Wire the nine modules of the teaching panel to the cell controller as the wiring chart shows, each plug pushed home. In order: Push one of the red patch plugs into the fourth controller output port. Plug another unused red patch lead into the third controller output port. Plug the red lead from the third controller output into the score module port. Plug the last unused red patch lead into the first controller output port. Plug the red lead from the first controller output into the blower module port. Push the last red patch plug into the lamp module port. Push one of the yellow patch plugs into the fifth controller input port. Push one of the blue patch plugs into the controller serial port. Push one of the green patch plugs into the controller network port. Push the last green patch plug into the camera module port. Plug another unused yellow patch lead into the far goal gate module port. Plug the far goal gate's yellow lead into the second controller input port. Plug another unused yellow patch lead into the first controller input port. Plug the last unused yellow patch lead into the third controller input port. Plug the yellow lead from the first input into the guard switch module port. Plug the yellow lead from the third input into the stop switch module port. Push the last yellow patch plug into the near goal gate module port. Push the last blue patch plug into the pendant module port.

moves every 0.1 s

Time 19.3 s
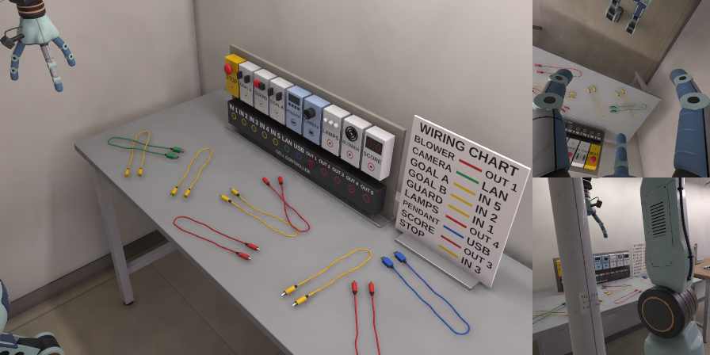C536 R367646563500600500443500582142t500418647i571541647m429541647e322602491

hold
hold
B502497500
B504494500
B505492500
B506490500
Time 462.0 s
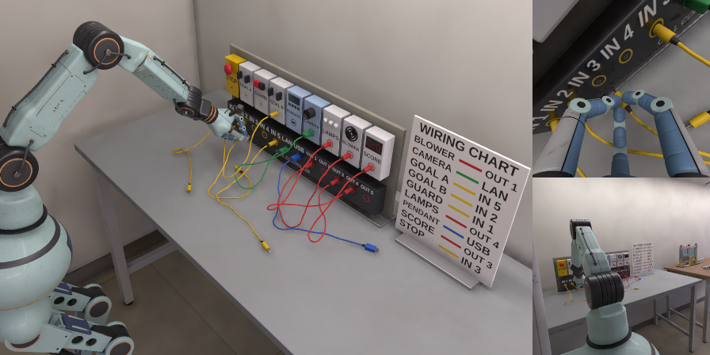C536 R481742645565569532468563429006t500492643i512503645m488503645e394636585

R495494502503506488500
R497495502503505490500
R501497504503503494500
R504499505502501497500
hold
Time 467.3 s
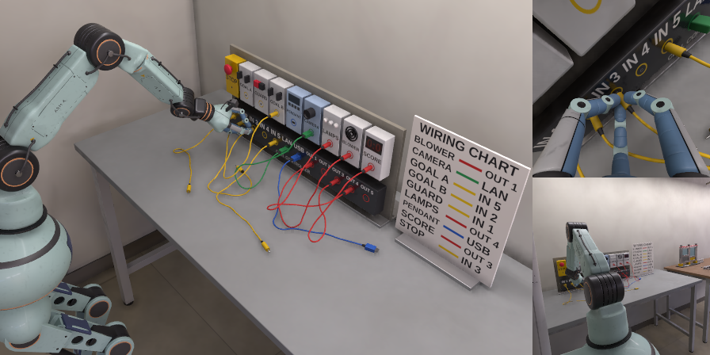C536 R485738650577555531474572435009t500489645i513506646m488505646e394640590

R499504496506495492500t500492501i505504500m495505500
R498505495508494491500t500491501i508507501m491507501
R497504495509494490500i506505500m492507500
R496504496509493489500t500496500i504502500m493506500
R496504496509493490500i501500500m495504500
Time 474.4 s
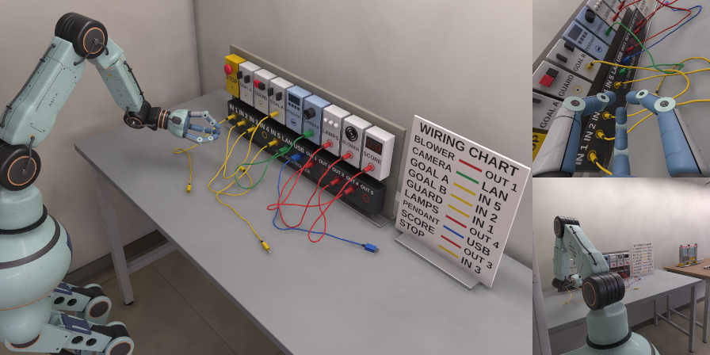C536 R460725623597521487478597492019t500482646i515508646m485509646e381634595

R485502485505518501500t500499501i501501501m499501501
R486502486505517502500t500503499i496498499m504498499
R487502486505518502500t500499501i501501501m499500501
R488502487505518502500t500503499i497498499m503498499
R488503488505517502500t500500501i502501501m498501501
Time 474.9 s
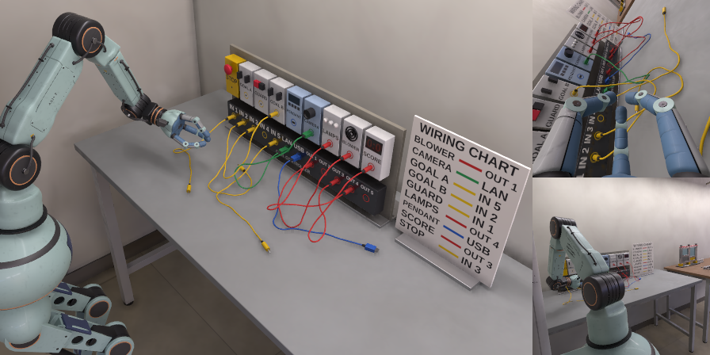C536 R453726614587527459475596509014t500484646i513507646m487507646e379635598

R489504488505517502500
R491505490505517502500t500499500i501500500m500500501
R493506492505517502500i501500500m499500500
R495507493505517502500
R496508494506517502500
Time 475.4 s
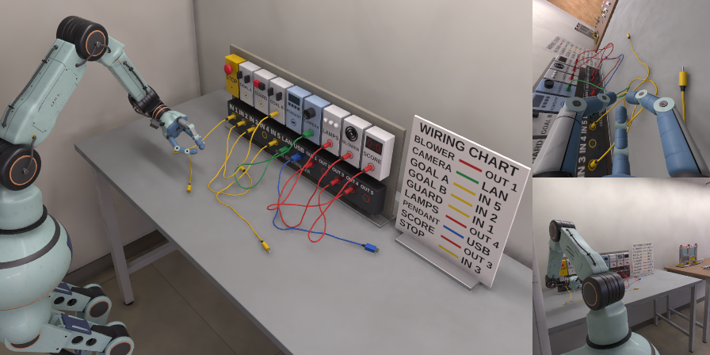C536 R448730609569535437477594526017t500484646i514508646m486508646e380639601

R497508495506517502500
R497508494506517502500
R497508493506517503500
R497507494506516503500
R497507494505516503500
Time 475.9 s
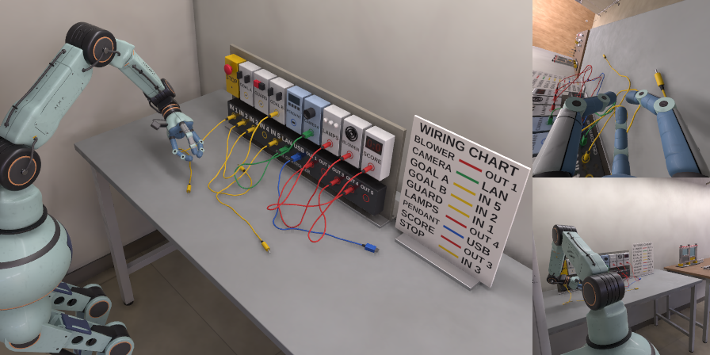C536 R445734605545545423484589543017t500483646i514508646m485508646e384643602

R497507494505516503500
R498507494506516503500
R497508493506517504500
R497508493506516504500
R497509494506516504500
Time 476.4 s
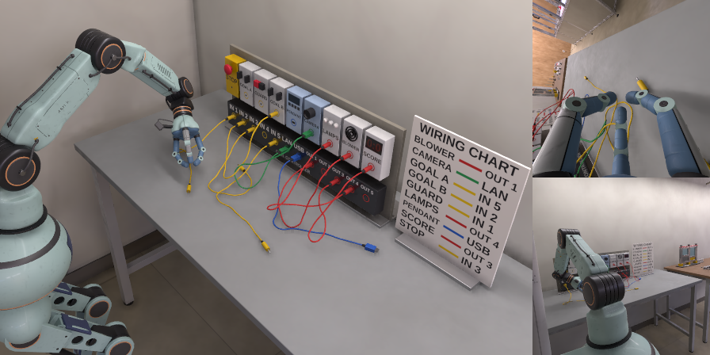C536 R443739601517556419494583556017t500483646i514508646m485508646e390647600

R497511494506516505500
R498517495504513504500
R499520496503509502500
R499520497
R499516498501501501500
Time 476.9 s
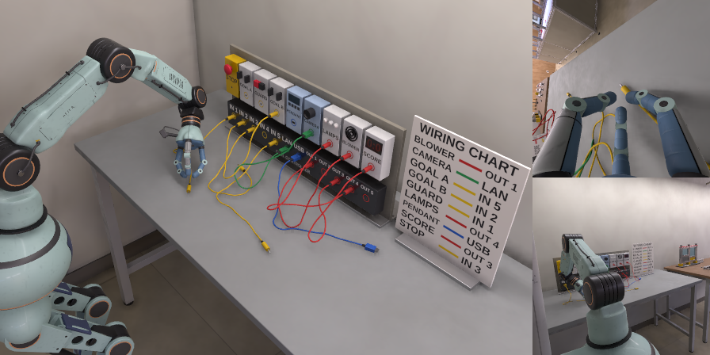C536 R441748599500561421500579561017t500483646i514508646m485508646e396653599

R499509499
R500502500
hold
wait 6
R501503492
R501506484500501499500
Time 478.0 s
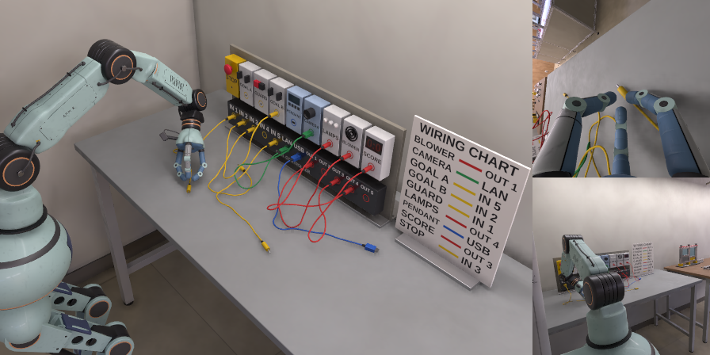C536 R441750598500561421500579561017t500483646i514508646m485508646e397654599

R501508486
R501509491500500500500
R500510496
R499509499
R499508500
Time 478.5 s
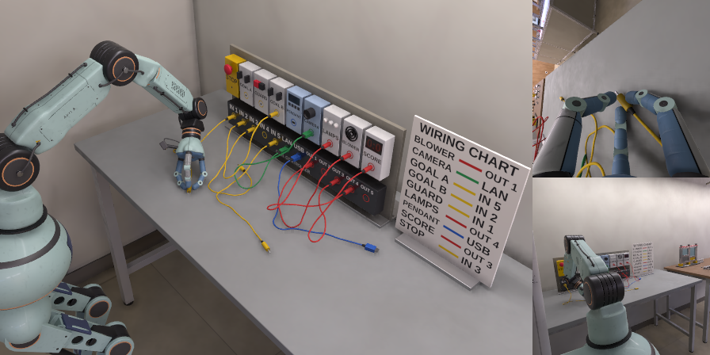C536 R441755593500561421501579561016t500483646i514506646m485506646e399655598

R500508500t500500501i500502501
Ri500504502m501504502
R500505498i501506503m500506503
Rm499507503
Ri502508504m498508503
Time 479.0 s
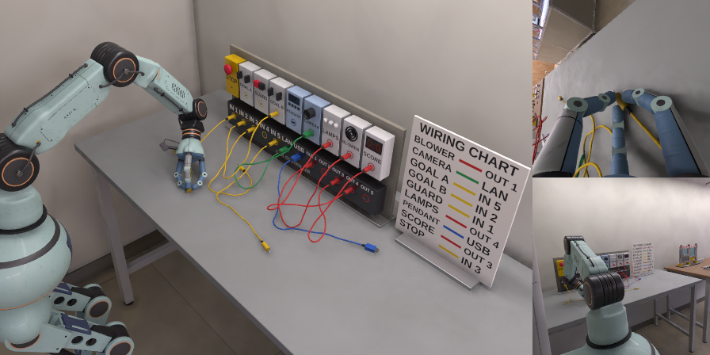C536 R441756594500562421501579562013t500483647i514502645m486502645e399656599

Ri502509504m498509503
Ri503510504m498510503
Ri503511503m497511503
Ri504512503m497512503
Rt500503498i496505500m503505500
Rt500507497i492501498m508501498
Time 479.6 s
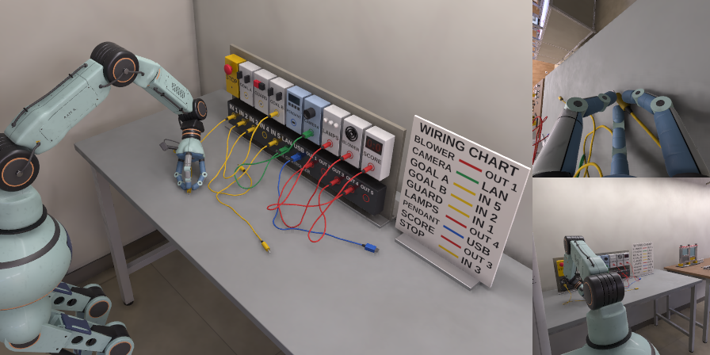C536 R441756594500562421501579562012t500485646i513502645m487502645e399656598

Rt500509496i488499496m511499496
hold
hold
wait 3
R500497499i490501496
R500489500
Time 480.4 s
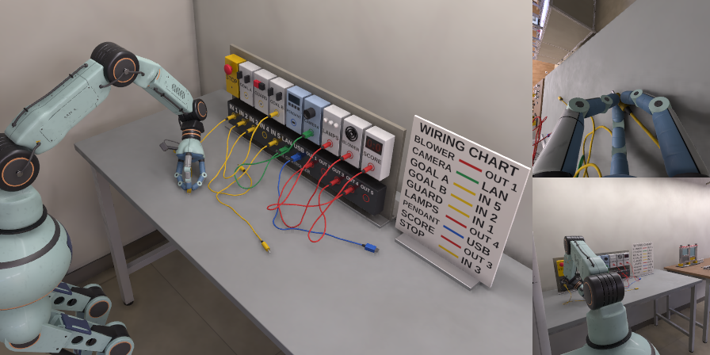C536 R441756593500561421501579561007t500490644i511502645m488502645e399656598

R501479501500496500500t500502499i490499495m511499495
R501473504500492500500i489497495
R500476507500488500500m511498494
R501481508501485500500
R501485509501483500500i489498494
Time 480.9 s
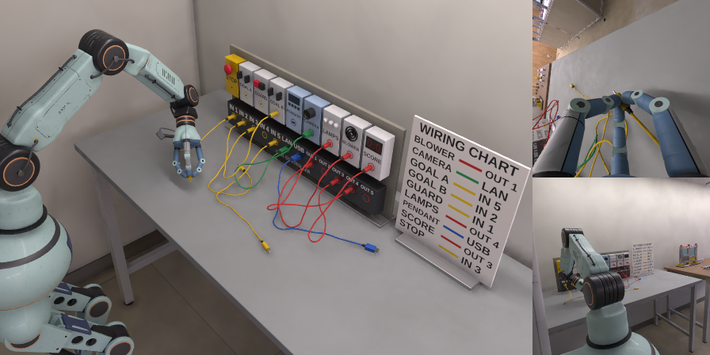C536 R442744596513562423490578561006t500491644i511502645m488503645e393645596

R501486509500483500500m511498495
R501486509500483500500
R501487509500483500500t500500501
R500487509500482500500
R500487508500483500500m512498495
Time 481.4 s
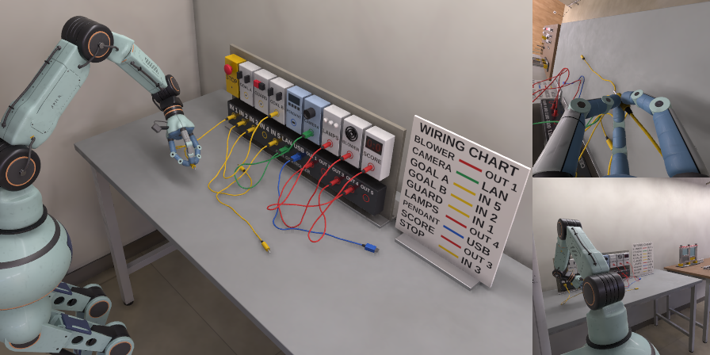C536 R443737601538562432470578555006t500491644i511502645m488503645e384636594

R501487508500483500500i489499495
R501487509500483501500i490499496m510499496
R501487509500483501500t500499500i491500496
R501487509500483500500t500498501i492500497m509500497
R503487509500483500500t500497501i492501497m508501497
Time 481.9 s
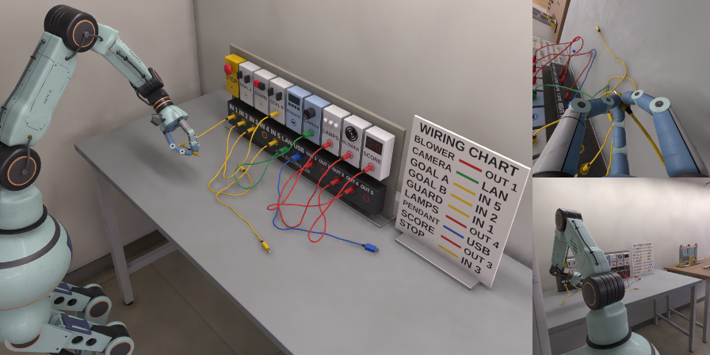C536 R444729607557563447453578542007t500490645i511503645m488503645e377627589

R505488509499483500500t500500499i493500497m507500497
R507489510499483500500t500501499
R509490511499483500500t500498501i500504501m501504501
R510491510499483500500
R511491511498483499500i500505502m502504501
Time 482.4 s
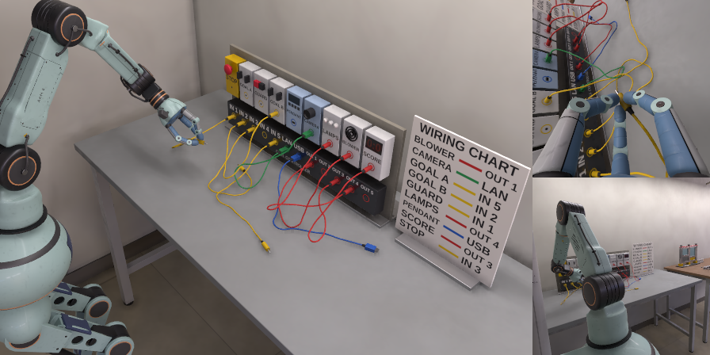C536 R449723613571562467442578524011t500488646i513506646m487506647e374621583

R512491511498483499500t500499501m502502500
R513490511498483499500m502501500
R513490511497483499500i499499500m500499500
R513490512497483499500i499498499
R513490512496483499500
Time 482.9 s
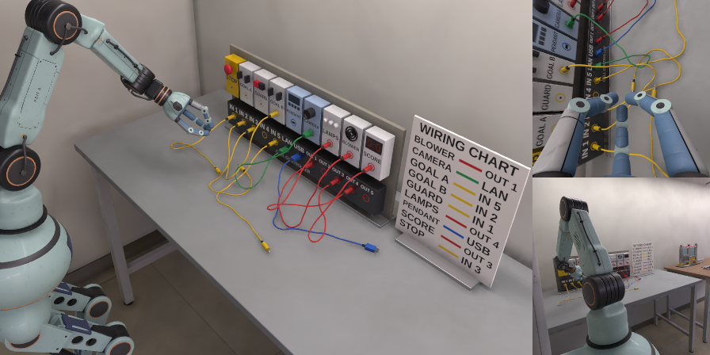C536 R456718620579560488440580500011t500487647i512508647m489508647e373617578

R513491512496483498500
R513491512496483498500i500499500
R513490512495484498500
R515491511495484498500
R517493510494484498500
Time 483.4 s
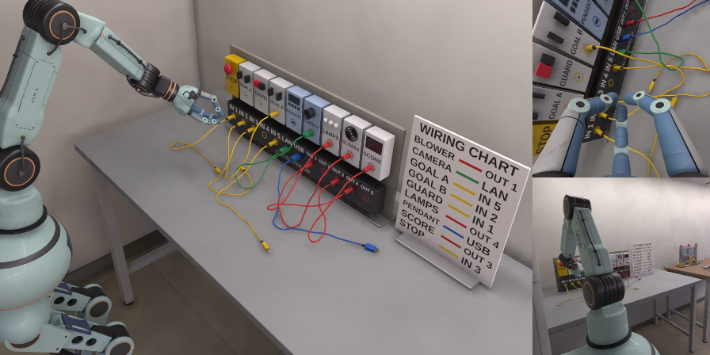C536 R464713627582557508446580474011t500487647i511507647m488507647e373616574

R519496509493484497500
R520498508493485497500
R520499508492485498500
R521499508492485498500
R521500507492485497500
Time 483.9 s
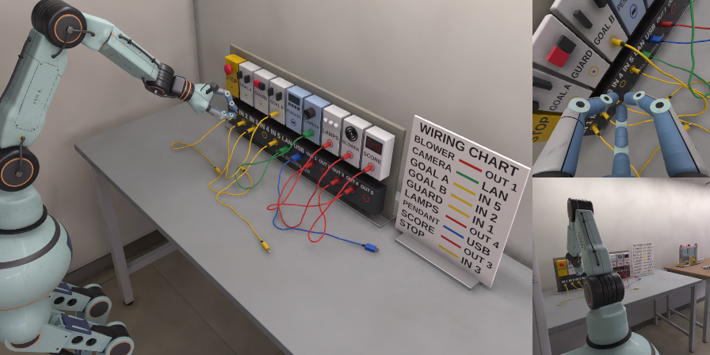C536 R475712632579556523461576449011t500487647i511506647m488507647e378618573

R521501507492486497500
R522500510493489498500
R522499513495493498500
R518498513
R513499511
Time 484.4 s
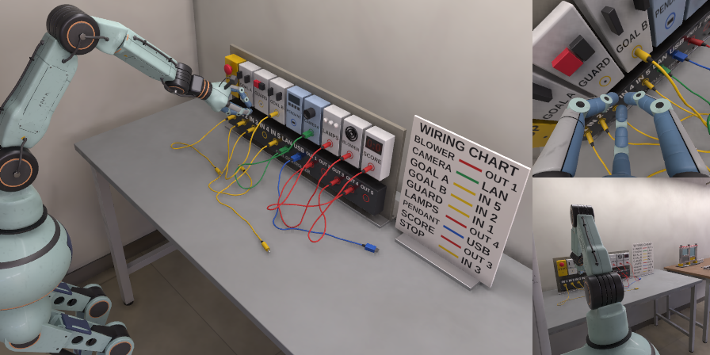C536 R486712638577556530474571435011t500487647i511506647m488507647e385623576

R506499506500499500500
hold
hold
hold
hold
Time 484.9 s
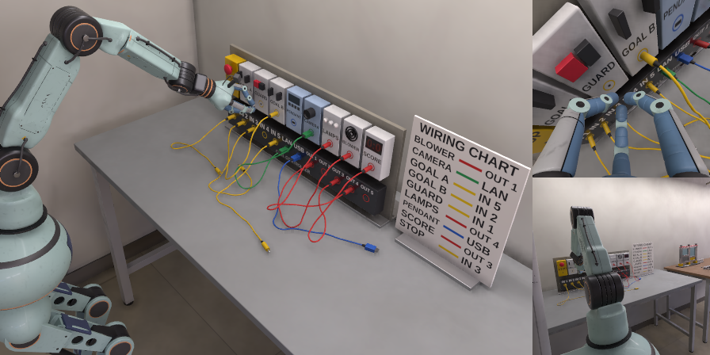C536 R488712639577556531474571434011t500487647i511506647m488507647e386624576

hold
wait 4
R494500495
R488500489501501500500
R484501487502504500500
R484502488504508500500i501500500
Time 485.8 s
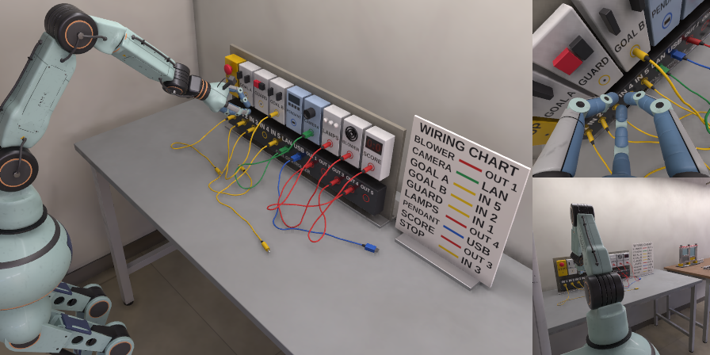C536 R483712636577556530473572436011t500487647i511506647m488507647e383621575

R485504492506512501500
R488504496508514501500t500499500i501501500m499500500
R489504496508515501500
R489504496507516501500
R489504497506516500500
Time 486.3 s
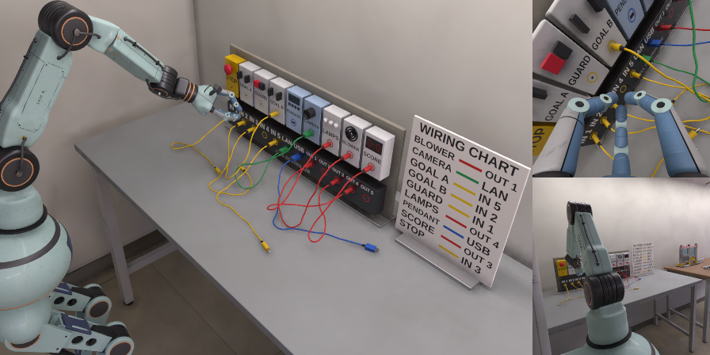C536 R477713632583554516457579456012t500486647i512507647m488507647e380620577

R489505497506516500500t500499500i501500500
R489505497507517500500
R490504497506517500500
R490504498505516500500
R490504497505516500500
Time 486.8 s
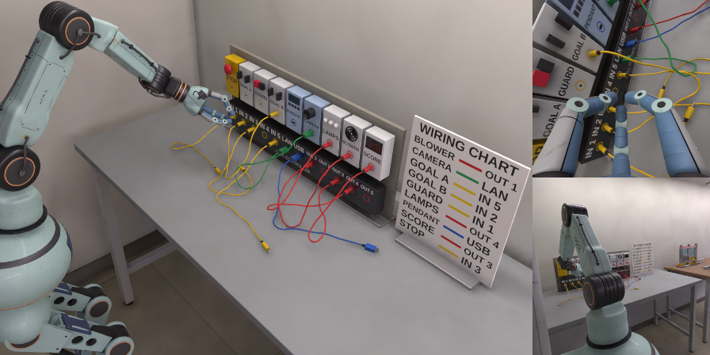C536 R471716630585553497448583481014t500485647i513507647m487507647e378623582

R491506497505517500500
R492508497505517499500
R493511497504517500500
R493513497503517500500i501501500m499501500
R494514497503517500500
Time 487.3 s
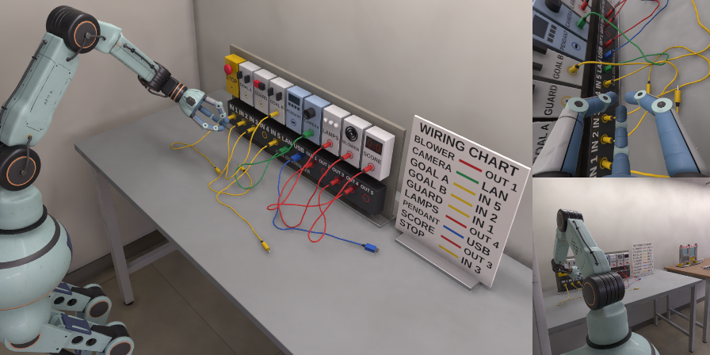C536 R466721627580554474446584505014t500485647i513507647m487507647e380629590

R495514498503517500500
R496514497503517500500
R496515497502517500500
R496515497502517500500
R496515497503517500500
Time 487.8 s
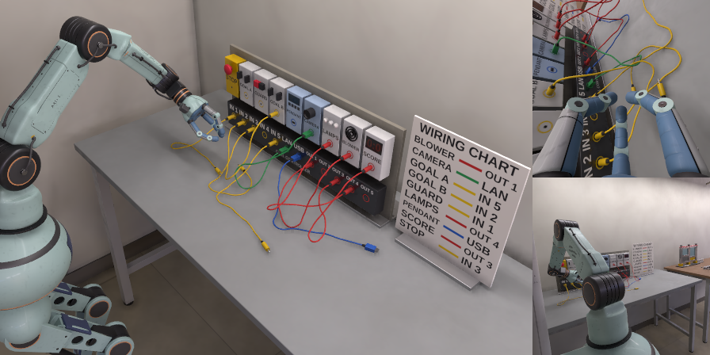C536 R463729625569555453451583527015t500485647i514508647m486508647e384639598

R496514497503517500500
R495514497503517501500t500499500
R495514497503517501500
R496514497503517500500
R497515497502517500500
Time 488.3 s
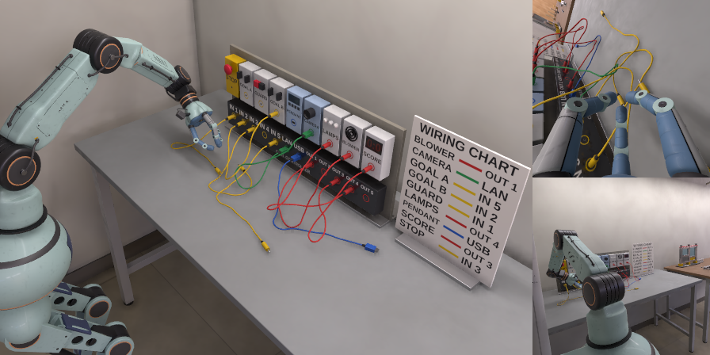C536 R460737623550559437463581546016t500484647i514508647m486508647e388650604

R497517497502516501500
R498521497502512501500
R499523497501508501500
R499521499
R499515501
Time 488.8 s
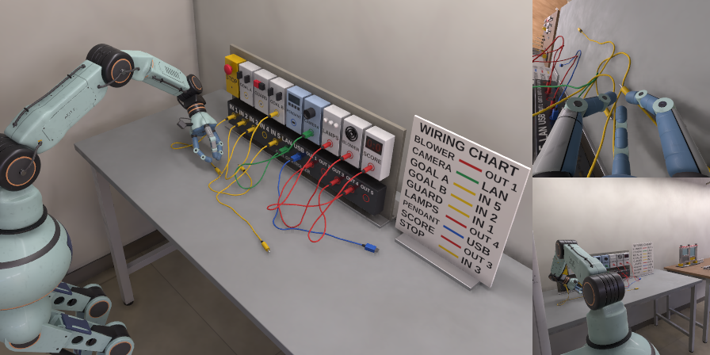C536 R459747621536561430471579554016t500484647i514508647m486508647e393661607

R499509501
hold
R500500500501500500500
hold
hold
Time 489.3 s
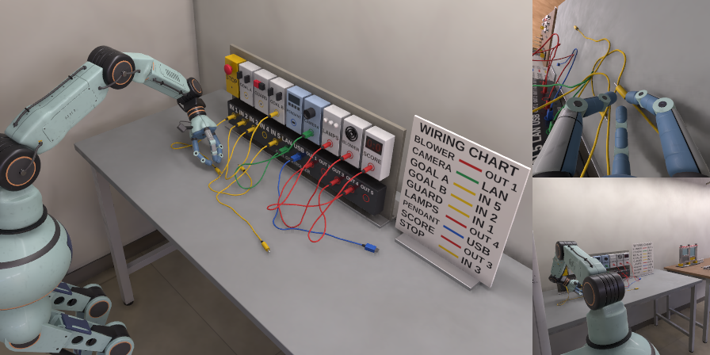C536 R458750622536562430471579555016t500484647i514508647m486508647e393662607

hold
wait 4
R505502492500498499500
R509504485500497499500
R508507486
R505509492
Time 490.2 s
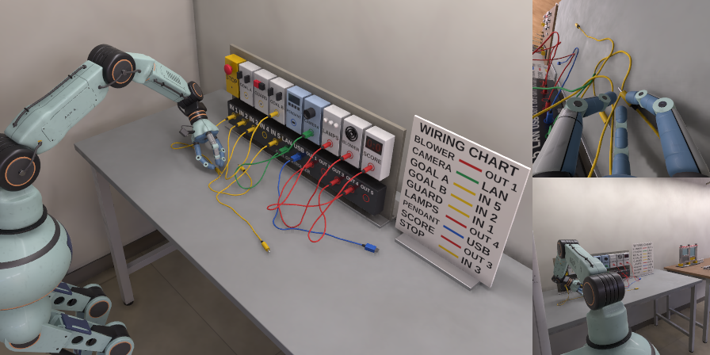C536 R461751617538561431470579554016t500484647i514508647m486508647e395661605

R502509497
R500509499
R500508500
R501507501
R501506500
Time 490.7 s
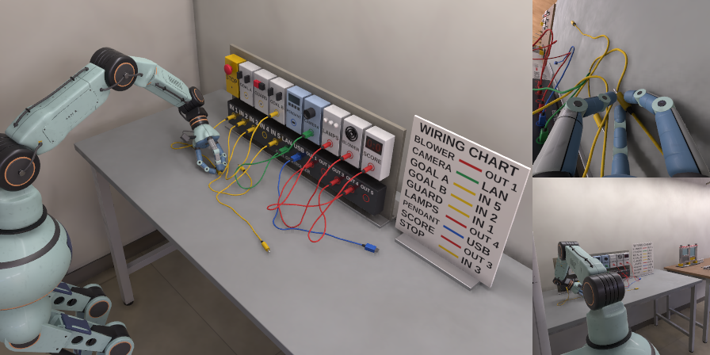C536 R462755617539561431471579554014t500484647i515504646m487504646e395663606

Rm498505501
Ri500505501m498506501
Ri500506501m498507501
Ri500507501m498508502
Ri500508502m498509502
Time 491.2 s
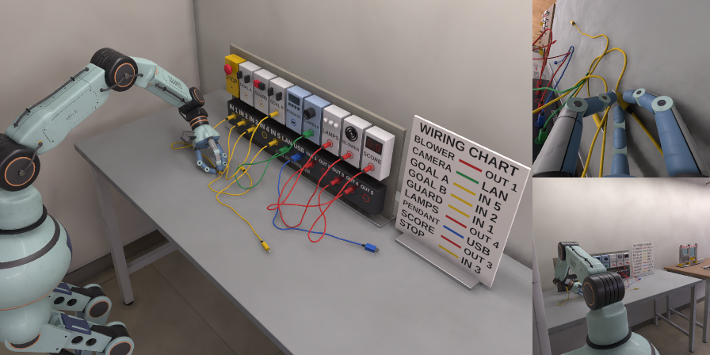C536 R462755616539561431471579554013t500484647i514504645m487504645e395663606

Ri500509502m497509503
Rt500505500i500507502m498506502
R500505500i500505501m498504502
R500506500t500505500
Rt500501499i496502500m503502500
Rt500504497i492501498m507501498
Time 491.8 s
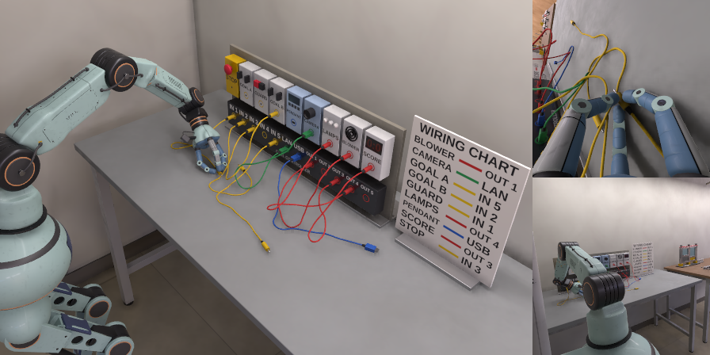C536 R462756617539561431471579554011t500488647i514503645m487503645e395664606

Rt500503497i493502498m506502499
Rt500506497i492502498m507501498
Rt500506497i491501498m507501498
Rt500507497i490501497m508501497
Rm509500497
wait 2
R500502499
R500501499
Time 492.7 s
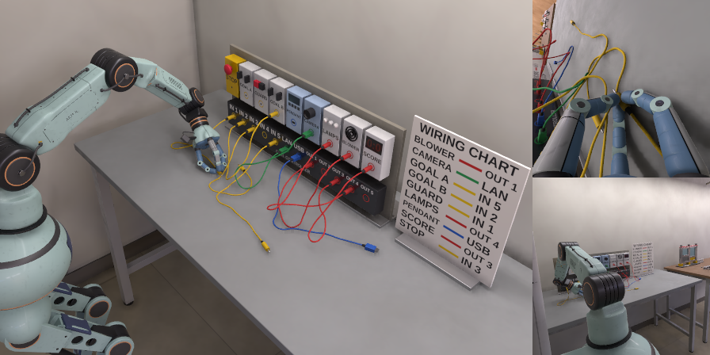C536 R462756616539561431471579554007t500489646i512502645m489502645e395664606

R500499499
R500497499
R500495500t500504498i490498495m510498495
R500493500t500501500i489497495
R500490500
